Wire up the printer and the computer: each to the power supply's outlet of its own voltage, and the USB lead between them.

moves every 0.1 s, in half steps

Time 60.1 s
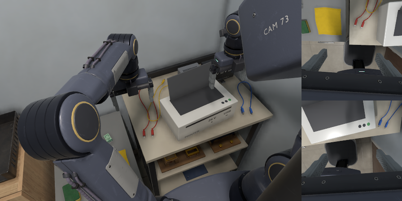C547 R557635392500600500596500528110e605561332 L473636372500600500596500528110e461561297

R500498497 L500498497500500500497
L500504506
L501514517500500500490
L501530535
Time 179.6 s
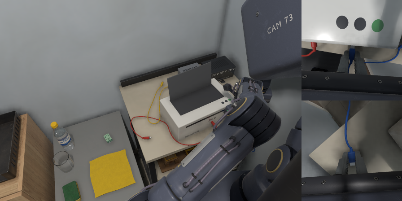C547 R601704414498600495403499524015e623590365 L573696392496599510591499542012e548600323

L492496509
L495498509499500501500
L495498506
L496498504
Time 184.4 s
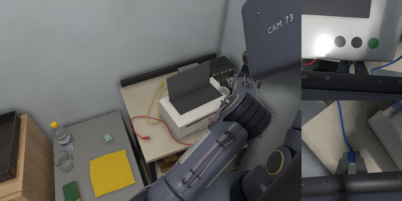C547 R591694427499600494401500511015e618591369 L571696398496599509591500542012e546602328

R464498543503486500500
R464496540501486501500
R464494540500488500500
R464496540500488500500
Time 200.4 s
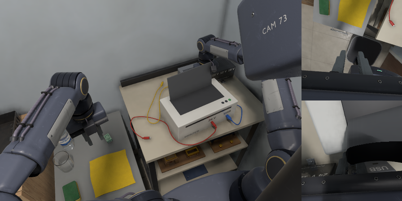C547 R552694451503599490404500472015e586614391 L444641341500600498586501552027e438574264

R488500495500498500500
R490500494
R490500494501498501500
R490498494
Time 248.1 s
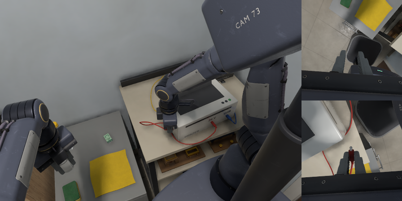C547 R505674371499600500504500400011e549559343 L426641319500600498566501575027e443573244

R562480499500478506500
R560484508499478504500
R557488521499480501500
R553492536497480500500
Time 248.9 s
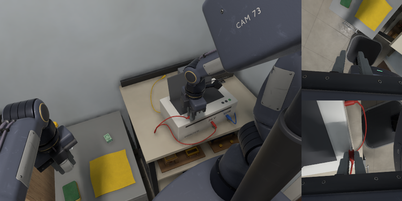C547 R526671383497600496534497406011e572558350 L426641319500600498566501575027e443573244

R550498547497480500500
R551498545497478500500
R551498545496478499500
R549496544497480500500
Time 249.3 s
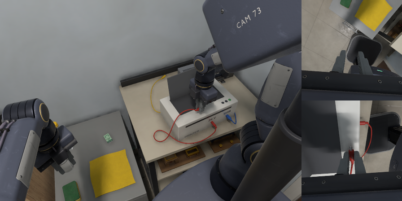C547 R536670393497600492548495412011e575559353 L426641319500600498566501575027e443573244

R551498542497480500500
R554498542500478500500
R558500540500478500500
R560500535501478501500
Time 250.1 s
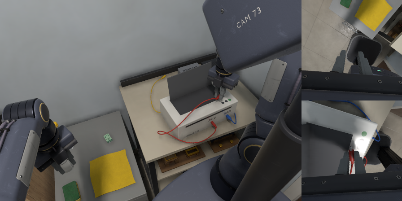C547 R559671408498600492573496432011e579560357 L426641319500600498566501575027e443573244

R563502532504476501500
R563502532504476501500
R559502530501478501500
R559502530501478501500
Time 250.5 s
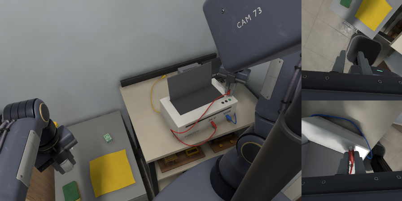C547 R572672415497600493583498445011e580561360 L426641319500600498566501575027e443573244

R557502532501478501500
R557502532503478503500
R548502527501482501500
R537502519503486500500
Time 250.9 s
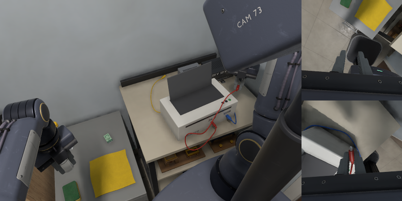C547 R582672421497600494590500457011e580563364 L426641319500600498566501575027e443573244

R520500510
hold
hold
hold
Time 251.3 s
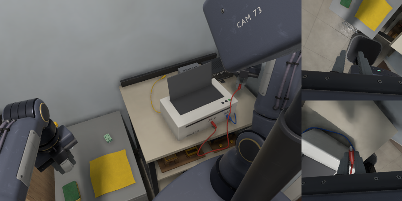C547 R584672422498600495591500459011e580564365 L426641319500600498566501575027e443573244

hold
hold
R502502504500494503500
R502506513500486503500
R504510520503480503500
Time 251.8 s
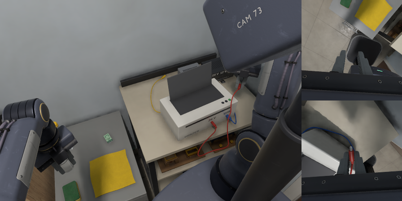C547 R584673424497600494594501465011e579564367 L426641319500600498566501575027e443573244

R504512525503476503500
R503514527503474505500
R505516528503472505500
R505516528504472504500
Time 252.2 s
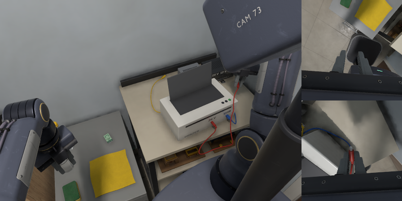C547 R585677429494600496598505483011e579567372 L426641319500600498566501575027e443573244

R505514528504472504500
R505514528503472503500
R505514528503472503500
R499518528503474505500
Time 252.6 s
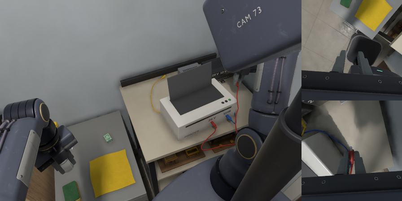C547 R586680436493600496600507503011e579571378 L426641319500600498566501575027e443573244

R493518529503476505500
R485522532500478506500
R476526533500480506500
R472530534499482507500
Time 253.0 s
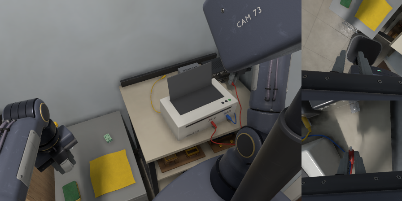C547 R582685443489599495598511518011e578576385 L426641319500600498566501575027e443573244

R472530534500484506500
R472528534500484506500
R471528533500484506500
R469526534499486504500
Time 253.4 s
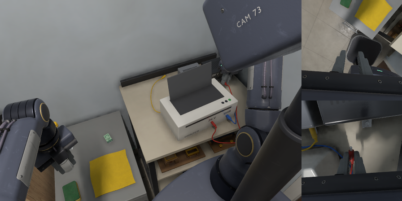C547 R576691450486599493594515529011e577583393 L426641319500600498566501575027e443573244

R472524534499490504500
R476518533
R484512524
R491504513500500500500
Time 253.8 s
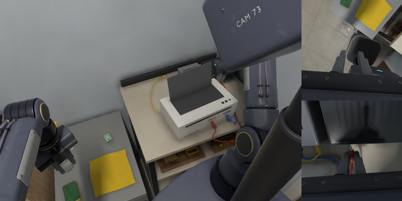C547 R572695456485599492593517532011e575590399 L426641319500600498566501575027e443573244

hold
hold
hold
R500498500
R500498503
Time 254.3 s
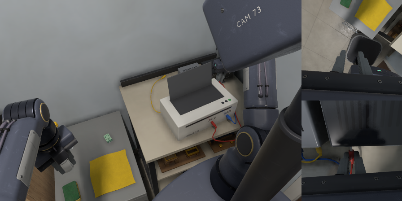C547 R571695457485598492593517532011e575590399 L426641319500600498566501575027e443573244

R499498504
R499498504
R499498504
R499498504
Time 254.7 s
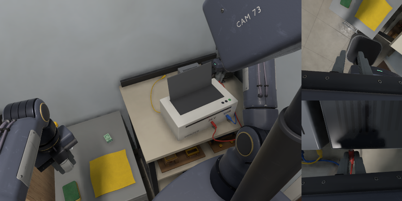C547 R571695458485598492593517532011e574591400 L426641319500600498566501575027e443573244

R499498504
hold
R499498501
hold
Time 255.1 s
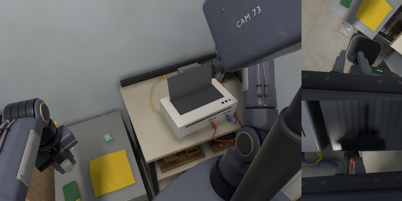C547 R571695459485598492593517532011e574592400 L426641319500600498566501575027e443573244

R499498501
hold
R499498501
hold
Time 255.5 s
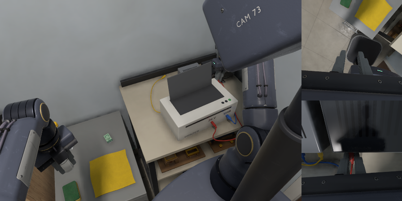C547 R571695459485598492593517532011e574592400 L426641319500600498566501575027e443573244

R499498501
hold
R500496503
hold
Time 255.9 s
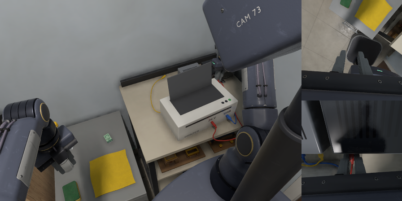C547 R570695460485598491593517532011e574592401 L426641319500600498566501575027e443573244

R500496503
R500496503
R499496504
hold
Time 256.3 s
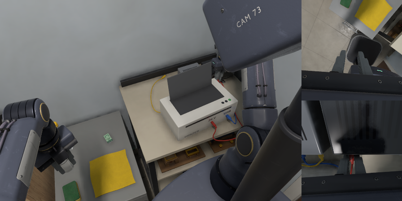C547 R570695460485598491593517532011e574593401 L426641319500600498566501575027e443573244

R499496504
hold
R499496507
hold
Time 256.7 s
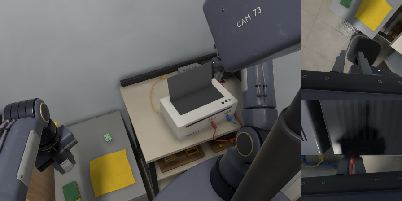C547 R570695460485598491593517532011e573593401 L426641319500600498566501575027e443573244

R499496507
hold
R499496507
R498496509
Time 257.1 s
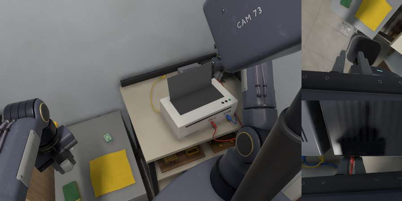C547 R570695461485598490593517532011e573594402 L426641319500600498566501575027e443573244

hold
R498496509
R498496511
hold
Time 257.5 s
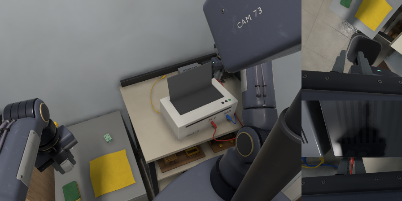C547 R570695461485598490593517532011e573594402 L426641319500600498566501575027e443573244

R498494509
R498494509
hold
R498494509
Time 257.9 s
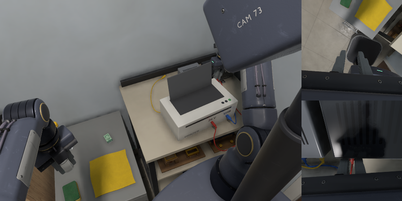C547 R570695462485598490593517532011e573595402 L426641319500600498566501575027e443573244

R498496511
hold
R497496513
hold
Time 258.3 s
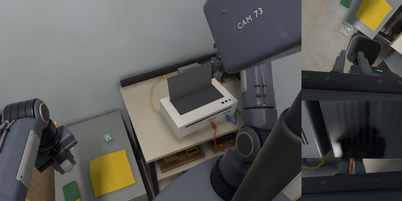C547 R570695462485598489593517532011e573595403 L426641319500600499566501575027e443573244

R495496514
R497496516
R500500500500500500500
R500498500503500500500
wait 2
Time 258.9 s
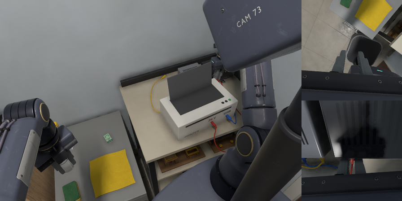C547 R570695462486598490593517532011e573595402 L426641319500600498566501575027e443573244

hold
hold
R500496503504500501500
hold
R500496500
